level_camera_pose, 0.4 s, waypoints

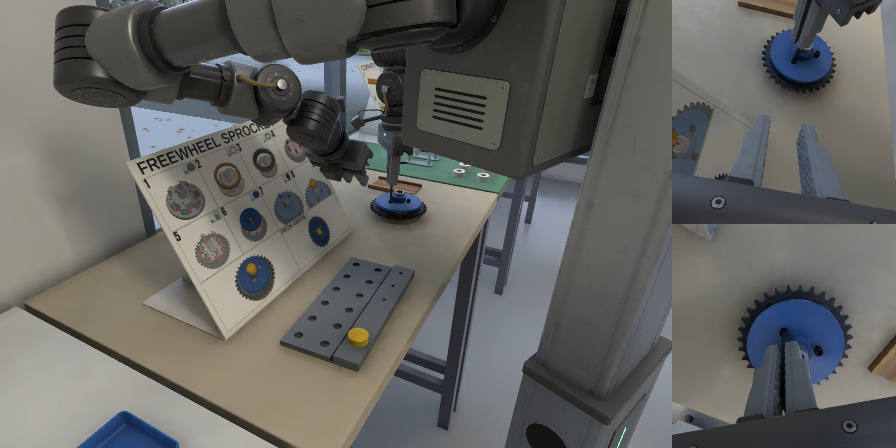R 130 382 979, -1 100 -1, -21 0 98, 5. L 40 328 849, 37 71 61, 86 0 -52, 24. Base. Camera 1358, 0 45 89, 100 0 0
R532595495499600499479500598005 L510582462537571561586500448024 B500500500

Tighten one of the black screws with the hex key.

R533596495499600500502500600000
